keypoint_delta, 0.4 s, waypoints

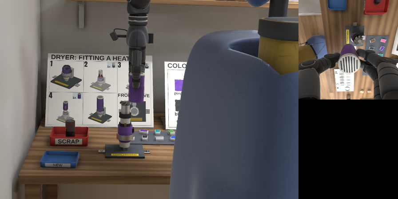R -28 327 1550, 1 100 0, 0 0 100, 38, tips 0 -31 176, 15 29 177, -15 31 177. Camera 584, 1 24 97, 100 -4 0

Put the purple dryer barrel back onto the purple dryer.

R466500537500500516503500487t500520493i500484495m500483495
